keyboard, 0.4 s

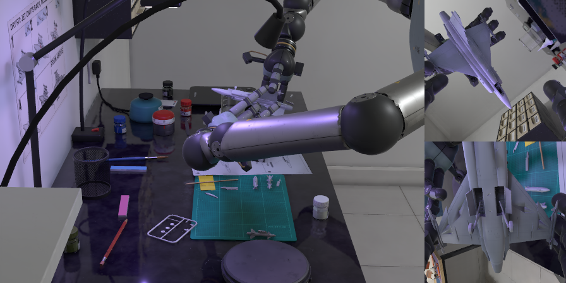R 144 542 1450, -26 60 -75, -2 78 63, 114, tips 0 -69 145, 23 63 147, 0 63 147, -23 66 146. L 65 556 1367, 33 10 94, -73 66 19, 100, tips 0 61 145, 23 -102 130, 0 -57 146, -23 -102 129. Base. Camera 1476, 1 41 91, 100 -1 0

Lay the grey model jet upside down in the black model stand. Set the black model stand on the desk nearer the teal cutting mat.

R> a5 f14 w23 i12 e2 l6 x15 L> a2 f23 s5 k9 e8 j28 x27 thumb 0 -9 0 middle 0 14 -6
